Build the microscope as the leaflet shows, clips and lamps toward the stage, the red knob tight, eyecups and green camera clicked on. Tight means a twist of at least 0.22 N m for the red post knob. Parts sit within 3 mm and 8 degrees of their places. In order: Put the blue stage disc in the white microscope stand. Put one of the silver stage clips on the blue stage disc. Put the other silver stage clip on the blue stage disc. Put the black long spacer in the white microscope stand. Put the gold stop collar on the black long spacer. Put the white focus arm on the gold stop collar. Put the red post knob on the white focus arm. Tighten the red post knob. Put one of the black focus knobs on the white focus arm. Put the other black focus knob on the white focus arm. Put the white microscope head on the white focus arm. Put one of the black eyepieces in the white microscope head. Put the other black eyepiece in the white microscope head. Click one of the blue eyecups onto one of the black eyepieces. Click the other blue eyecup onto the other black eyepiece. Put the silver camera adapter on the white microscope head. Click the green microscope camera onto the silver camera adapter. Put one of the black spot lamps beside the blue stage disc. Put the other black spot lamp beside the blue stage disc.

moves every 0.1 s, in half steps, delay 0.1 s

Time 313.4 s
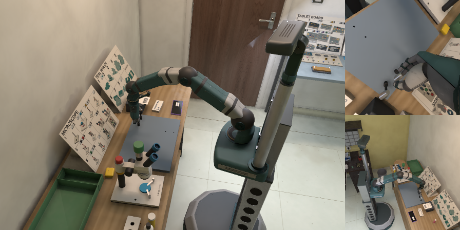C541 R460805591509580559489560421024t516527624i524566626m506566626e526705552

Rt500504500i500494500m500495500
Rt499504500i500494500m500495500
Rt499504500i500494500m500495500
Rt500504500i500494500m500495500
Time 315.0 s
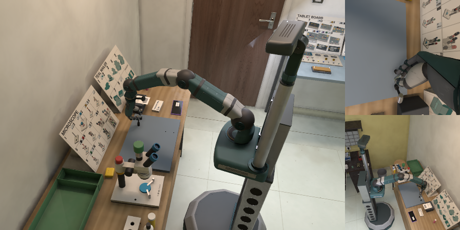C541 R460805591550580534434560455010t515533624i524557626m506559625e524711554

R499500504501568501500
R500500503500562500500
R500500503500548500500
R500500503500534500500
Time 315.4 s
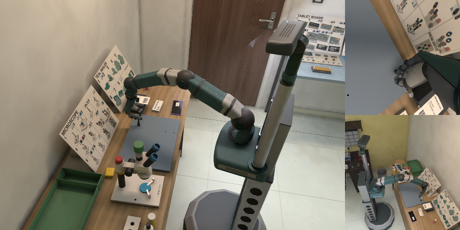C541 R460805591560580507421560491010t515533624i524557625m506559625e524713556

R500500503500516500500t501509497i498495498m500496498
R500500500500504500500t501508498i499496499
hold
R500500500m500497499
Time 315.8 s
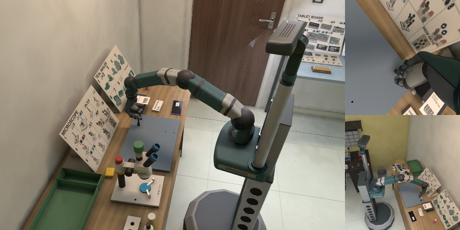C541 R460805591560580500420560500010t515533624i524557626m507559625e525713557

Rt501506499i499497499
Rt500502500i499499500m500499500
R499498499t500499500i500501500m500501500
Rt500497500i500503500m500503500
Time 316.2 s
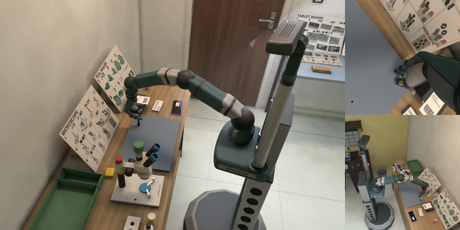C541 R460805591560580500420560500011t515532625i524558626m507559626e525713557

R497496500t500495500i500505500m500505500
R487482501t500490499i500513499m500511499
R477470500500498500500t500494500i500510500m500508500
R480472500t500497500
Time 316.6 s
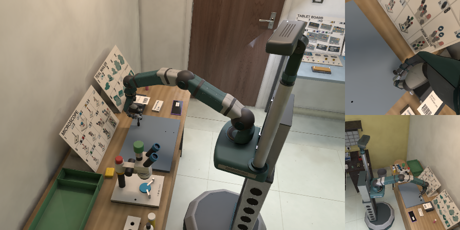C541 R458803591560580500420560500027t515525624i524567626m507567625e524714557

R486480500
hold
R497498500
hold
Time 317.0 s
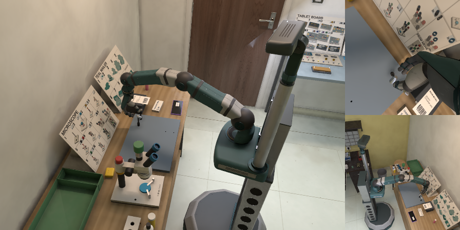C541 R455799591560580501420560499031t515523625i524570626m507570625e523716557

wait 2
Rt500497501i499505501m499496498
Rt500486502i497517502m498483486
Rt500475500i495525500m499476469
Rt501473498i496528497m501480460
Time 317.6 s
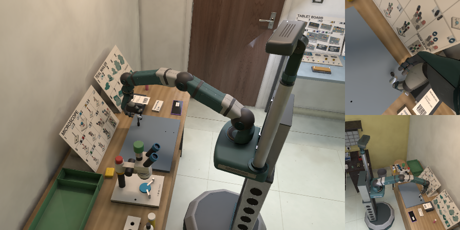C541 R455799591560580501420560499036t515518626i523577627m505563621e523716557

Rt500478497i494519496m501493469
Rm501500482
Rm500500492
Rm500499496
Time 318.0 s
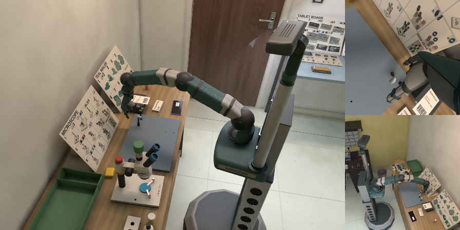C541 R455799591560580501420560499070t515489624i516605624m506545579e523716557

R500496497501496504500t500509501i499495501
R495482486510484519500t500516501i499489501
R493468470519470534500t501515501i500487501
R506476458526462544500t500512500i500487500
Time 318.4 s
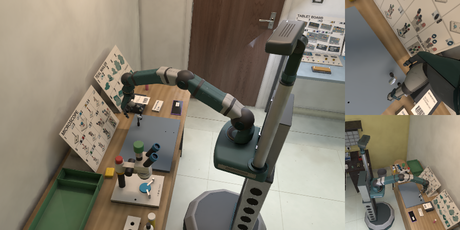C541 R454798590555583506417556496059t515497624i515599625m506544575e525710555

R522494454533460549500t500512500i500487500
R532514455539458552500t500513500i500487500
R539538462544458552500t500512500i500487500
R543558470549462550500t500510500i500488500
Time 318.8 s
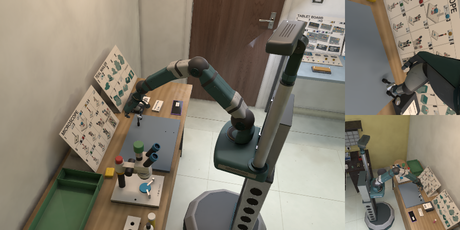C541 R457796582516591539406526479034t515513625i515582625m506544575e538686545

R537568484552468547500t500509500i500490500
R528570498550474543500t500502500i500495500
R520566512545482535500t500503500i500497500
R510556519536490526500t500503499i500496499m500500499
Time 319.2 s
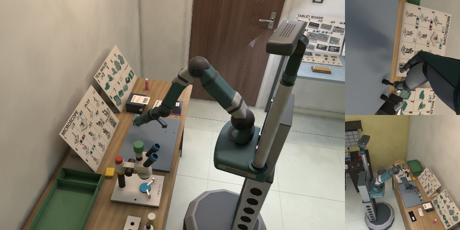C541 R463809580473568568408504460018t515524625i515570625m506543575e535688544

R504538518522496514500t501510498i501489498m500500497
R500522514511498506500t500504499i500496499m500500499
Rt501508498i501493498m500500498
Rt499496501i499506501m500500502
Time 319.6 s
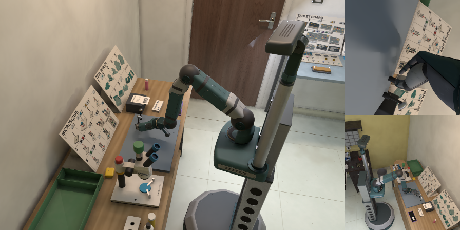C541 R464816583462550578410501456008t516530623i516562624m506543572e528701549

hold
hold
R493512518499504501500
R484522532t500499500
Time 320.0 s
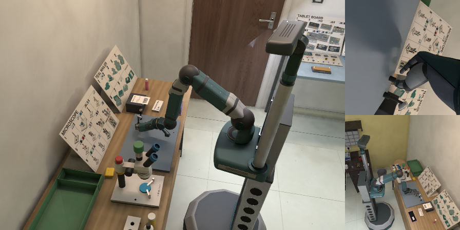C541 R463817584462550578410501456013t515527624i515567625m506543574e528701549

R485522531500504500500
R491514522
R494506511500502500500
R499502504
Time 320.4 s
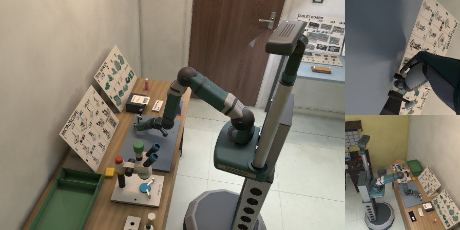C541 R461821590464550579409500459014t515526624i515568625m506543574e526706552

hold
hold
Rt500504500i500496500
hold
Rt500504500i500496500
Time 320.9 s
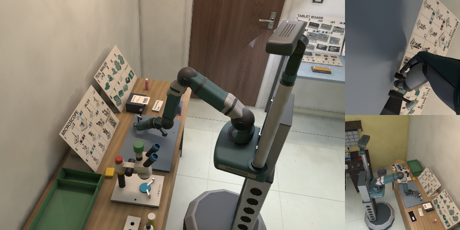C541 R460821590465550579409500459013t515527624i515567625m506543574e526706553

Rt500504500i500496500
Ri500496500
Rt500503500i500496500
Rt500504500i500496500
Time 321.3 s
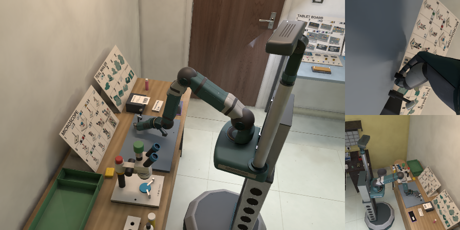C541 R460821590465550579409500459006t515532624i515562625m506543574e526706553

Rt500501500i500498500
Rt501507498i501493498m500500498
Rt501513496i502487495m500500497
Rt502515495i503485494m500500497
Rt502516495i503485495m500500497
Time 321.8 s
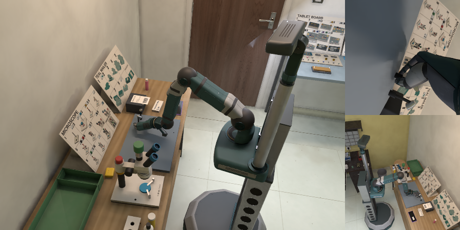C541 R460821590465550579409500459003t515534624i516560625m506544573e526706553

R500496500m500500497
R500480500m500500497
R500466500t501515495m500500497
R501466499
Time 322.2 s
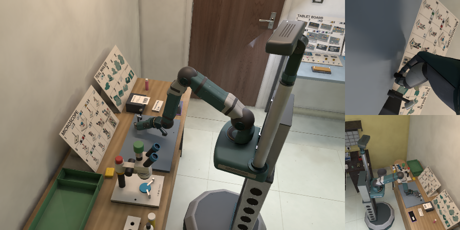C541 R460819590465550579409500459002t515534624i517560625m506544569e527705552

R500476500m500500497
hold
Rt502515495m500500497
hold
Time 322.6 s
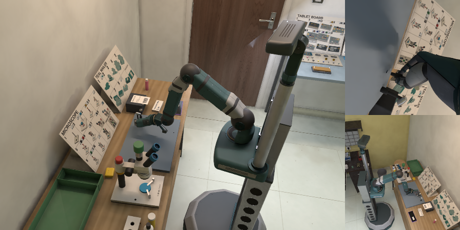C541 R460814590465550579409500459002t515534624i517559625m506544566e529700551

hold
R499460490500498500500m500501499
R495418477500496500500
R494396459499492501500
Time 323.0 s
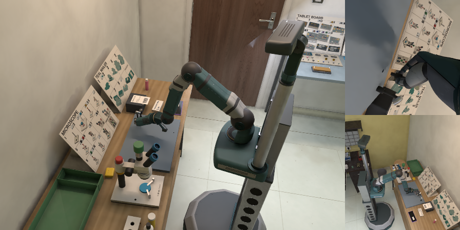C541 R460808589464550579409500458002t515534624i517559625m506544563e530697550

R492392446499490501500
R490394435497488500500
R490396426497488500500
R493400421497486500500t503515495
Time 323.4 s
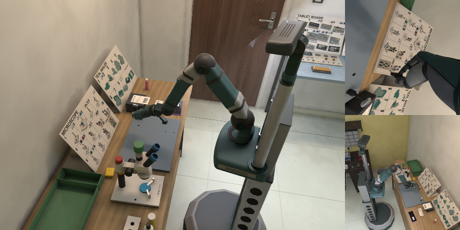C541 R458785576458551575413499451003t515534624i517559625m506545563e543680540

R493404415497486500500
R493408409494484500500
R494410405494484500500
R496414404496484499500
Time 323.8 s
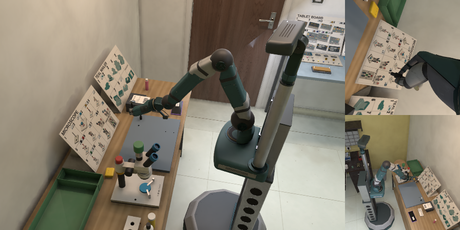C541 R457764557449553568419497442003t516534624i517559625m506545563e559668529

R499418401494482497500
R502422395492482497500
R506428391492482497500
R509434388492480497500
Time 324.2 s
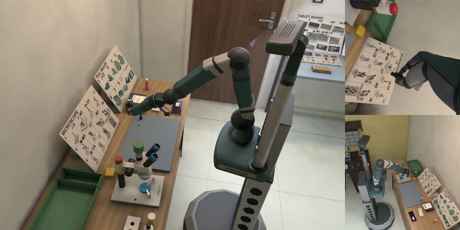C541 R457747535442557558427496432003t516534624i517559625m506545563e575662522

R510438384492480497500
R516444381490480496500
R520452377490480493500
R525460376490480493500
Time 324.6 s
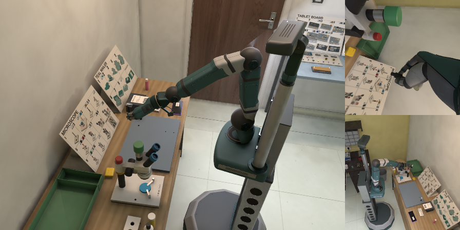C541 R460734511436562546438493422003t516534624i517559625m506545563e586660520

R527468376490478493500
R530478373490478493500
R534488372490478490500
R537500372492478491500
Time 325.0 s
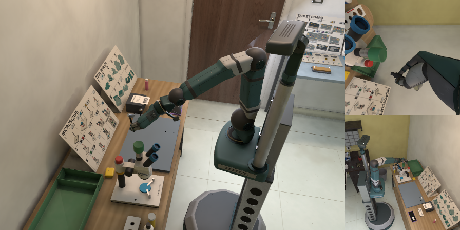C541 R466728485434568532450491414003t516534624i517559625m506545563e591659520

R542516373493478493500t503515495
R544536379494478491500
R544554388497478494500
R541578404500478500500
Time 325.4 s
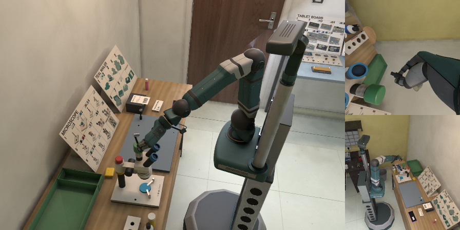C541 R475733459434573518464491407003t516534624i517559625m506545563e589660517

R538602424501480504500
R530618451503484509500
R523628475505486511500
R514632495507488513500
